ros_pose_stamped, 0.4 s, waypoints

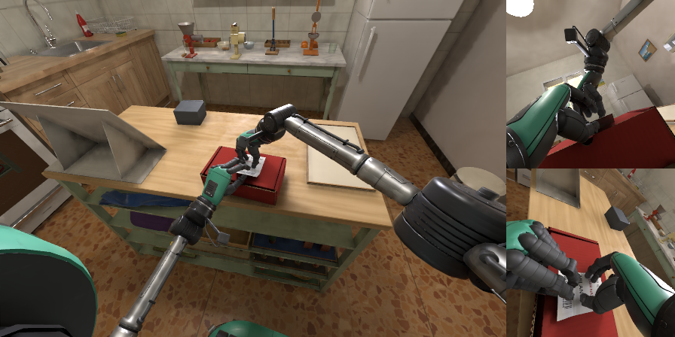R 552 189 909, 1 1 -100, 50 87 1, 29, tips 15 25 124, 24 69 126, 6 68 125, -10 40 66, -22 39 60. L 492 184 920, 87 -34 -35, -37 1 -93, 14, tips 14 -32 124, 24 -61 125, 7 -61 125, -10 -41 60, -21 -39 55. Base. Head 18 40. Camera 118 25 1337, 67 23 -71, 30 -95 -3
right_pose: {position: {x: 0.5520, y: 0.1888, z: 0.9093}, orientation: {x: 0.259, y: 0.966, z: 0.003, w: 0.003}}
right_gripper: {position: 0.0289}
right_thumb: {thumb_x: 0.0149, thumb_y: 0.0250, thumb_z: 0.1244}
right_index: {index_x: 0.0239, index_y: 0.0694, index_z: 0.1255}
right_middle: {middle_x: 0.0060, middle_y: 0.0684, middle_z: 0.1253}
right_ring: {ring_x: -0.0100, ring_y: 0.0399, ring_z: 0.0660}
right_little: {little_x: -0.0216, little_y: 0.0390, little_z: 0.0597}
left_pose: {position: {x: 0.4918, y: 0.1841, z: 0.9200}, orientation: {x: -0.505, y: 0.649, z: -0.489, w: 0.291}}
left_gripper: {position: 0.0139}
left_thumb: {thumb_x: 0.0145, thumb_y: -0.0320, thumb_z: 0.1240}
left_index: {index_x: 0.0243, index_y: -0.0610, index_z: 0.1253}
left_middle: {middle_x: 0.0065, middle_y: -0.0608, middle_z: 0.1252}
left_ring: {ring_x: -0.0099, ring_y: -0.0408, ring_z: 0.0600}
left_little: {little_x: -0.0213, little_y: -0.0390, little_z: 0.0546}
base: {forward: 0.0000, left: 0.0000, turn_left: 0.000}
head: {pan: 0.308, tilt: 0.700}

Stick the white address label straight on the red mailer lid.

right_pose: {position: {x: 0.5528, y: 0.1873, z: 0.9051}, orientation: {x: 0.261, y: 0.965, z: -0.001, w: 0.000}}
right_gripper: {position: 0.0323}
right_thumb: {thumb_x: 0.0149, thumb_y: 0.0240, thumb_z: 0.1244}
right_index: {index_x: 0.0240, index_y: 0.0695, index_z: 0.1258}
right_middle: {middle_x: 0.0070, middle_y: 0.0735, middle_z: 0.1261}
right_little: {little_x: -0.0213, little_y: 0.0390, little_z: 0.0598}
left_pose: {position: {x: 0.4909, y: 0.1848, z: 0.9222}, orientation: {x: -0.505, y: 0.650, z: -0.488, w: 0.290}}
left_gripper: {position: 0.0177}
left_thumb: {thumb_x: 0.0154, thumb_y: -0.0285, thumb_z: 0.1242}
left_index: {index_x: 0.0241, index_y: -0.0616, index_z: 0.1253}
left_middle: {middle_x: 0.0065, middle_y: -0.0614, middle_z: 0.1253}
left_ring: {ring_x: -0.0099, ring_y: -0.0400, ring_z: 0.0653}
left_little: {little_x: -0.0214, little_y: -0.0390, little_z: 0.0579}
